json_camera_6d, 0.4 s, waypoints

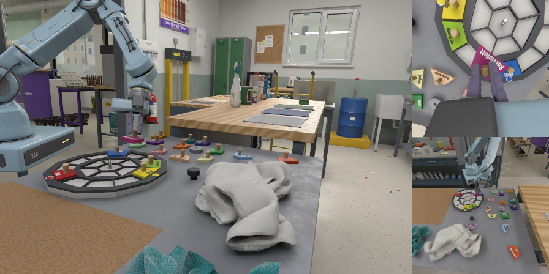R -202 -21 775, -3 98 -20, -99 -6 -15, 14. Base. Camera 268, 3 -97 -23
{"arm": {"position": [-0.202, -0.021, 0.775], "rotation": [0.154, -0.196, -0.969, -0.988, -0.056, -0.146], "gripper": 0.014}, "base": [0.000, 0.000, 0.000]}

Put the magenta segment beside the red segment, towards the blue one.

{"arm": {"position": [-0.309, -0.004, 0.704], "rotation": [-0.280, -0.233, -0.931, -0.927, -0.188, 0.326], "gripper": 0.010}, "base": [0.000, 0.000, 0.000]}
